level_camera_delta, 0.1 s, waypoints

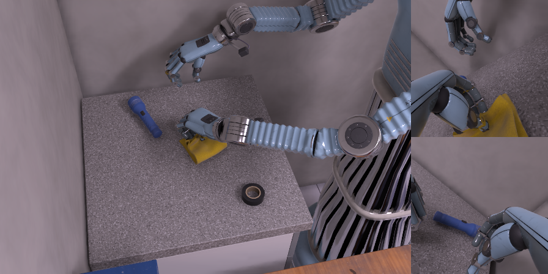R -55 957 1088, 0 100 -1, -98 0 -20, 40, tips 16 61 127, 25 117 128, 7 117 127, -11 118 123, -27 120 107. L -20 1034 932, -6 100 6, 67 9 -74, 7, tips 17 -78 125, 25 -101 127, 6 -101 127, -11 -97 122, -27 -100 106. Camera 1935, 0 75 67, 100 0 0

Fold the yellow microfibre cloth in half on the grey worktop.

R500500500500500500501t500501500i500500500m500500500r500500500l500500500 L500499498500500500493t500497499i499503499m500501500r500500500l500500500
